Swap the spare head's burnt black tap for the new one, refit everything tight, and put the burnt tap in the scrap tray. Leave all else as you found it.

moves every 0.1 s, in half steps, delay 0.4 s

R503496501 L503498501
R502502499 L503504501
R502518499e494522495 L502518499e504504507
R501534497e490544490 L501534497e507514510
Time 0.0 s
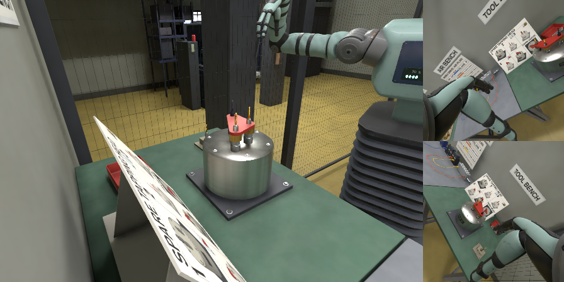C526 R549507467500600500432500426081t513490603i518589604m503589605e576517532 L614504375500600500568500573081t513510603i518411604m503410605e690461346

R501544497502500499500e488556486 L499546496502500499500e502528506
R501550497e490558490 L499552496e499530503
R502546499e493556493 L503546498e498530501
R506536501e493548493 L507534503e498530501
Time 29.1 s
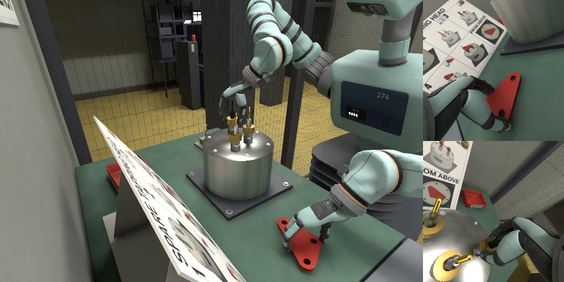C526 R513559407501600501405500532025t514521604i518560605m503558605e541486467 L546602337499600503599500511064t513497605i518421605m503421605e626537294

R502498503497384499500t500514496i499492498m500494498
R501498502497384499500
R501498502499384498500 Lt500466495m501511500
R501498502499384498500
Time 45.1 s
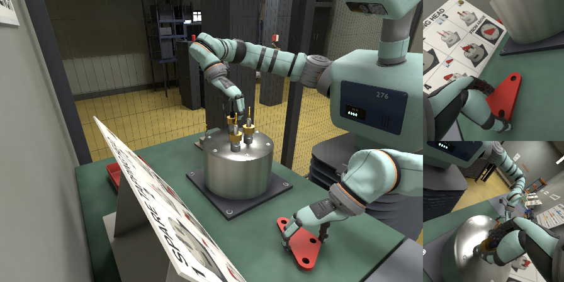C526 R513558408500600500570500428024t513521604i518558605m504558605e524522491 L546602337499600503599500511064t513497605i518421605m504421605e626536294

R503496501499618498500t500495500i500504500m500504500
R503498501499616498500i500503500m500502500
R502498499498616501500m500501500
R503498498500618500500t500499500
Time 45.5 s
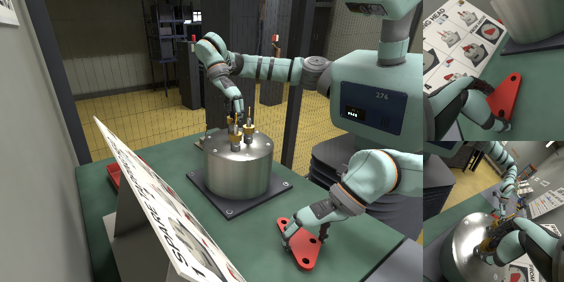C526 R513558408500600501538501407029t513519605i518561606m504561605e522534493 L546602337499600503599500511064t513497605i518421605m504421605e626536294

R504496499499618498500
R503496501498618501500i500499500
R503496501501618502500
R502496499501618502500
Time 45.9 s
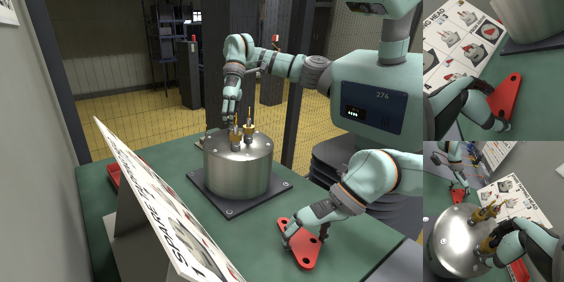C526 R513559408500600501452501412036t513515605i518564606m504563605e527525502 L546602337499600503599500511064t513497605i518421605m504421605e626537294

R502496499502614503500
R503494501504604502500
R504496502503594501500t500502500i500498500m500499500e551412400
R504496502503580501500t500506500i500494500m500495500e575400403
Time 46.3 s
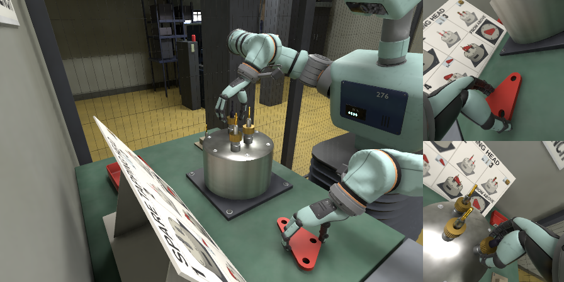C526 R513559407502600499401502483036t513515605i518563606m504563605e526513489 L546602337499600503599500511064t513497605i518421605m504421605e626536294

R501492502501564502500e579418410
R499490503499542503500t500505500i500494500m500495500e553454440
Rt500505500i499499500m500495500
Rt500502499i499496499m500499499
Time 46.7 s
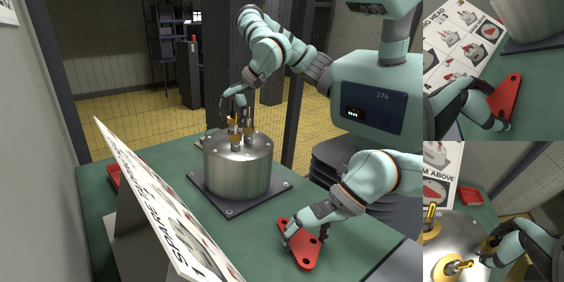C526 R514559407502600500417502555034t513516605i518562606m504563605e533495468 L546602337500600503599500511064t513497605i518421605m504421605e626537294

Rt501508498i499492498m500498499
Rt501512496i500490497m500497498
R502496503500464500500t501513497m500497499
R502496503500416500500m500496499
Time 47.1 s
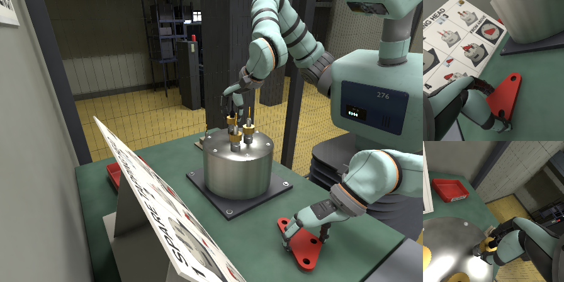C526 R513558407500600499433501574026t513520605i518560606m504558606e545483457 L546602337499600503599500511064t513497605i518421605m504421605e626536294

R502496503500390500500t501513497i499490498
R502496503500384500500t501515496i499488497m500495499
R502496503497384499500t500516496
R502498503497384499500i499487497
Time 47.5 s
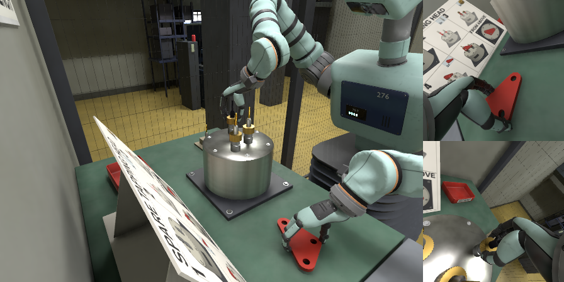C526 R513558407501600500419501559024t513521604i518558605m503558605e543484460 L546602337499600503599500511064t513497605i518421605m504421605e626536294

R502498503497382499500
R502498503499382498500m501495498
R501498502499384498500
R501498502497384499500
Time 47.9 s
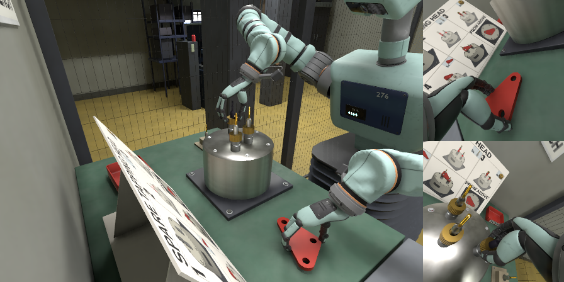C526 R513558407501600500403501475024t513522604i518558606m503558605e534495484 L546602337499600503599500511064t513497605i518421605m504421605e626536294

R501498502497382499500
R501498502499384498500
R500498500498382497500
R502498499498382497500t501514496i500489497
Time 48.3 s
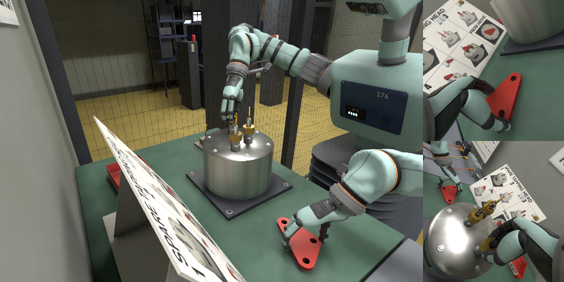C526 R513558407500600502459502409024t513522604i518558606m504558605e532509501 L546602337499600503599500511064t513497605i518421605m504421605e626536294

R504496499499402498500t500506499i500495499m500498500e464548423
R506496498501428497500t499500500i500501500m500501500e466590424
R504498499501494497500t500499500e480592470
R501500502502570499500t500500499i500503500m500502500e504544538
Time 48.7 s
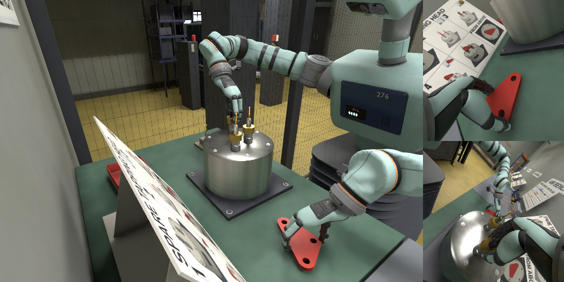C526 R513558408500600500546501411024t513522604i518558606m504558605e527519497 L546602337499600503599500511064t513497605i518421605m504421605e626536294

R505498504500608500500t500499500i500503500m500503500
R504498502500616500500t500497500i500504500m500504500
R503498501500616500500t500495500i500504500m500505500
R502498499499616498500t500496500m500503500
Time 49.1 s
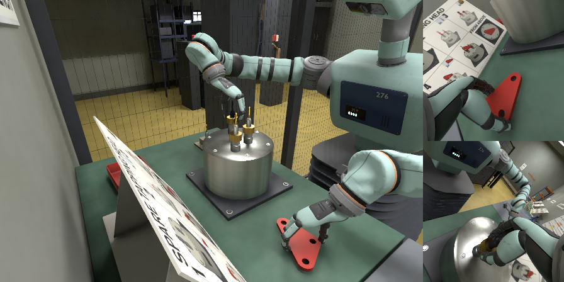C526 R513558407500600500573500432027t513520605i518559606m504559605e521534486 L546602337500600503599500511064t513497605i518421605m504421605e626536294

R503496498497618499500i500501499m500501500
R504496499498618501500m500499500
R503496501500616500500i500499500
R503498501500618500500
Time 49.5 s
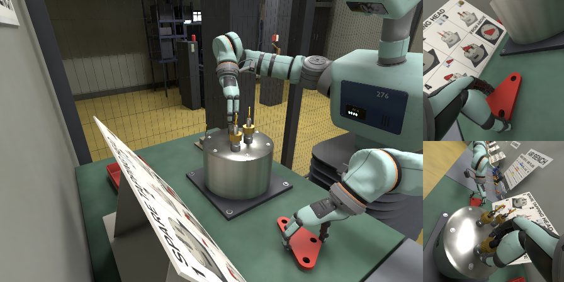C526 R513558408500600501485501401035t513516605i518564606m504564605e526530500 L546602337499600503599500511064t513497605i518421605m504421605e626536294

R502498499501620502500
R502496499503618501500
R503494501504608502500
R503494501504598502500e538418402
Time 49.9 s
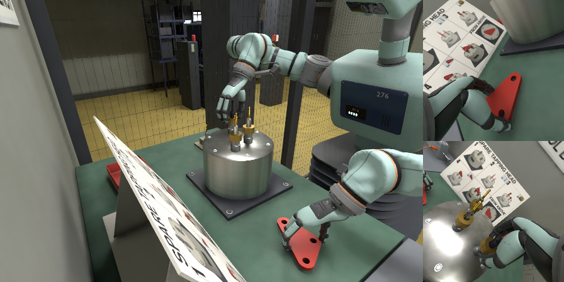C526 R513558408502600500414501450037t512515605i518564605m504564605e526519497 L546602337499600503599500511064t513497605i518421605m504421605e626536294

R504496502503590501500t500504500i500495500m500497500e562404402 Lt503466495i500521500m499511500
R502496503503574501500t500505500i500494500m500495500e577406407
R499490503502556503500t500505500i500493500m500495500e571430420
R499490503499532503500t500505500i499499500m500495500e541468453
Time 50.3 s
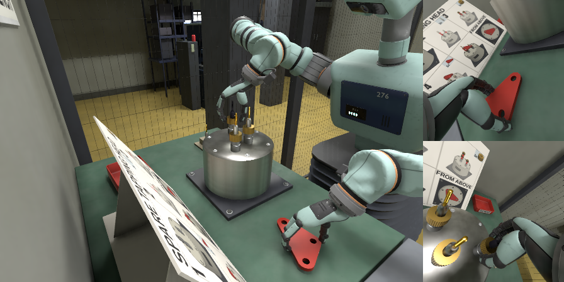C526 R513559407501600499405501531036t513515605i518563606m504564605e528504476 L546602337499600503599500511064t513497605i518421605m504421605e626536294

Rt500505500i499500499m500495500
Rt500501500i499496499m500499500
R502496503500488500500t500507498i500491498m500498499
R502498503500446500500t501512497i500488498m500497499
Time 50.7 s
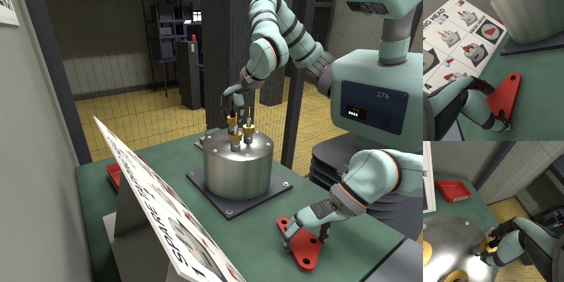C526 R513558407500600500432500573028t513519605i518559606m504559605e543485458 L546602337499600503599500511064t513497605i518421606m503421606e626536294

R502498503500404500500i500490498m500497499
R502496503500388500500t501512497i499490498m500496499
R502496503498386501500t502513496i499489497m500495498
R502496503497386499500t502515496i499487497
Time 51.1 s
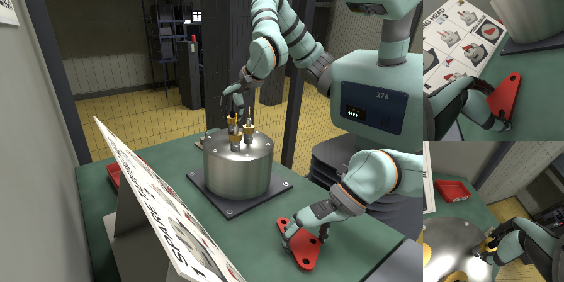C526 R513558407500600500426501568025t512520605i518558606m504558606e544483457 L546602337499600503599500511064t513497605i518421606m503421606e626536294

R502496503499386498500
R502496503498384501500i499487496
R502496503497384499500
R501496502499386498500
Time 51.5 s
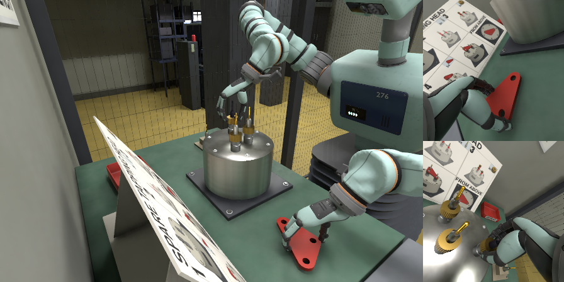C526 R513558407501600500401501489024t512522604i518558606m503558605e536492479 L546602337499600503599500511064t513497605i518421606m503421606e626536294

R501496502497386499500 Lt501467495
R501496502497386499500
R501496502498386497500
R502496499498386497500
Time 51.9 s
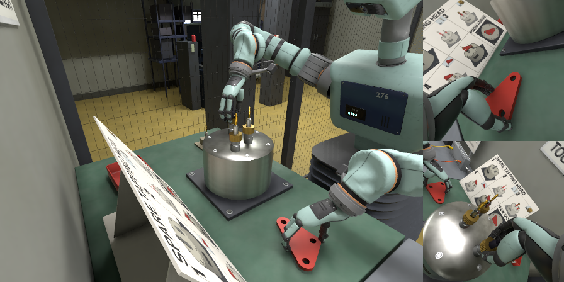C526 R513558407500600502445501416023t512522604i518558606m503558605e533507500 L546602337499600503599500511064t513497605i518421606m503421606e626536294

R502496499498396497500e466526429
R503494501499438498500
R504490499500480500500
R506486501502496499500
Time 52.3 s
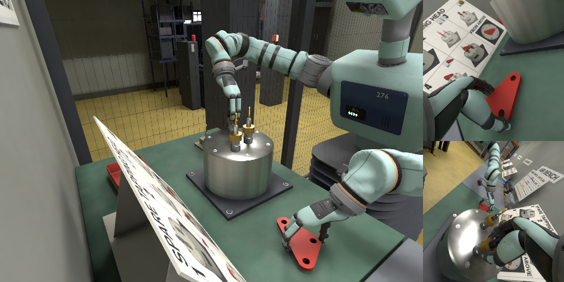C526 R513558408499600501529501404023t513522604i518558606m503557605e528517500 L546602337499600503599500511064t513497605i518421606m503420606e626536294

R504484502
R501480502
R500480500
R503486501
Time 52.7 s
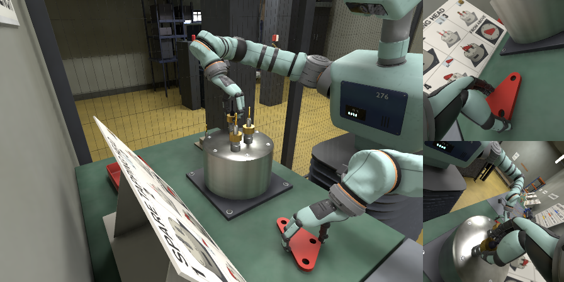C526 R513556407499600500563500422023t513521604i518558605m503557605e525520491 L546602337499600503599500511064t513497605i518421606m503420606e626536294

hold
hold
hold
R503486501e497506492
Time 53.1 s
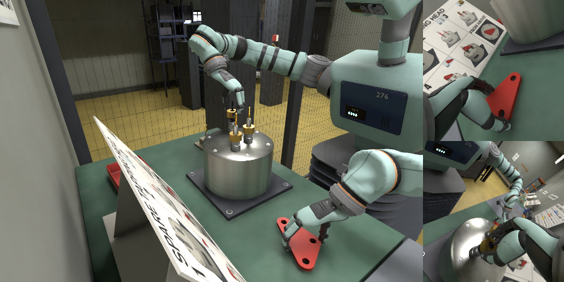C526 R513553407500600500563500422023t513521604i518558605m503557605e525519490 L546602337499600503599500511064t513497605i518421606m503420606e626537294

R503474501t500515496m501495498e494514492
R503460501e492520488
R503452501e489524481
R502444499e487526470 Li499522499m501512499
R499442503500502500500e488528467
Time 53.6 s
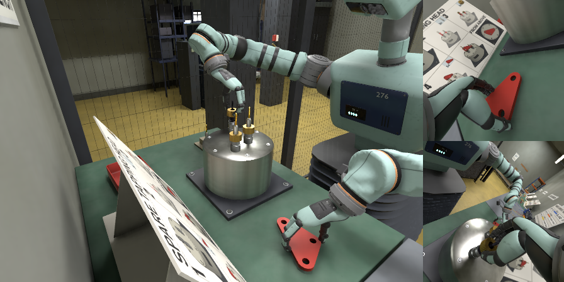C526 R513552407500600500563500422023t513521604i518558605m503557605e525519490 L546602337499600503599500511064t513497605i518421606m503420606e626536294

R480450516500518500500e495514489
R455462530500534500500
R433484543500548500500
R421506551500560500500t503516495i499488497
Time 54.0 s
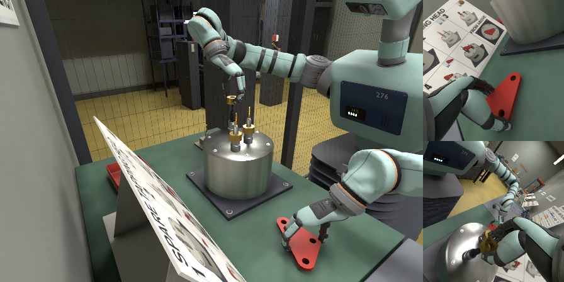C526 R513542407500600500563500422023t511521604i518557605m503557605e523523487 L546602337499600503599500511064t513497605i518421606m503420606e626536294

R421526554500560500500
R424542549499556503500
R441564538499546503500
R460582527501532502500
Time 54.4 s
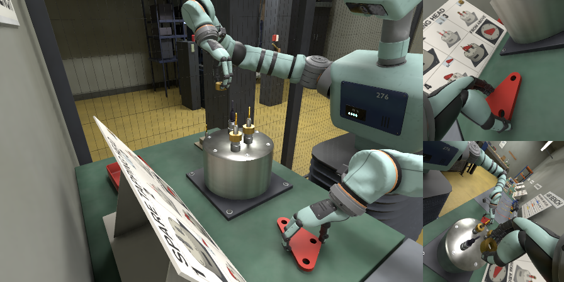C526 R503535413501600500543500410023t511521604i518557605m503557605e523524489 L546602337499600503599500511064t513497605i518421605m504421606e626537294

R478592515501518502500
R493598504
R501600502
R503600501
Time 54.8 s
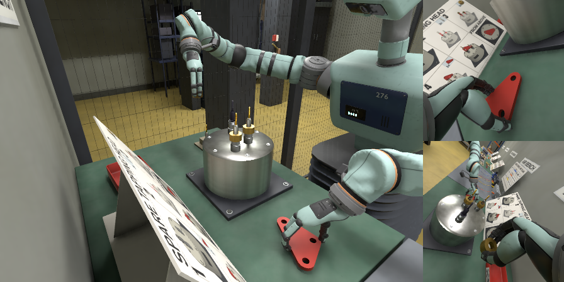C526 R488542422501600499506499400023t512521604i518557606m503557605e526528500 L546602337499600503599500511064t513497605i518421605m504421606e626537294

R503598501e503542505
R503598501e501540502
R504590502
R503578501
